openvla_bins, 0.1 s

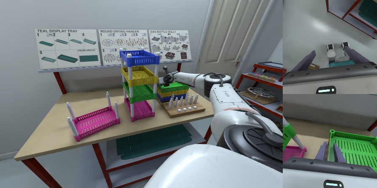R 157 -80 929, -21 15 97, 96 -14 23, 30. L -238 282 108, 0 87 50, 63 -39 67, 128. Base. Head -51 30. Camera 530, 0 -87 -50

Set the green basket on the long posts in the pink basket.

127 129 133 128 128 128 60 128 128 128 128 128 128 255 128 128 128 128 128
